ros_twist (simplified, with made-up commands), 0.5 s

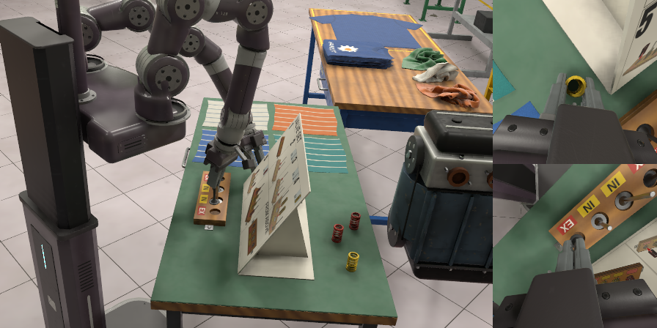R 218 -201 942, -7 25 -97, 97 25 -1, 6. L 469 -135 853, 0 -55 -84, -100 1 0, 26. Base. Camera -599 -1137 1732, 61 61 -51, 73 -68 6

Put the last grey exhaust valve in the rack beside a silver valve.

right_twist: {linear: {x: 0.001, y: 0.001, z: -0.027}, angular: {x: 0.00, y: 0.00, z: 0.01}}
right_gripper: {position: 0.003}
left_twist: {linear: {x: 0.000, y: -0.001, z: 0.000}, angular: {x: 0.00, y: 0.00, z: 0.00}}
left_gripper: {position: 0.021}
cmd_vel: {linear: {x: 0.000, y: 0.000}, angular: {z: 0.000}}
